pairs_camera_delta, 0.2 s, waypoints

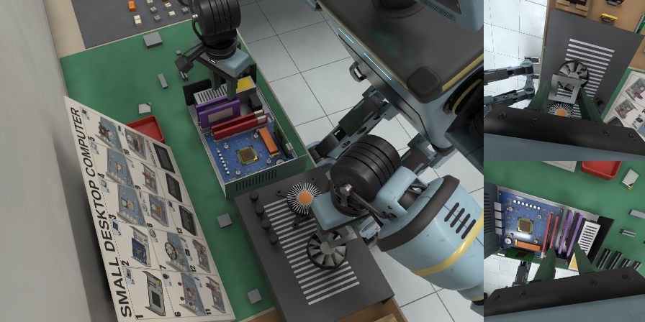R -40 -159 926, 2 51 86, -77 -54 34, 34. L 168 118 736, 2 51 86, -93 33 -17, 50. Base. Camera 1641, -2 -51 -86

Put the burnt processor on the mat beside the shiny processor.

R: position x=+23 y=+48 z=-15 rotation rx=-0.1 ry=+5.9 rz=+9.3 grip=+1 | L: position x=+0 y=+0 z=-1 rotation rx=+0.1 ry=+0.0 rz=-0.1 grip=-6
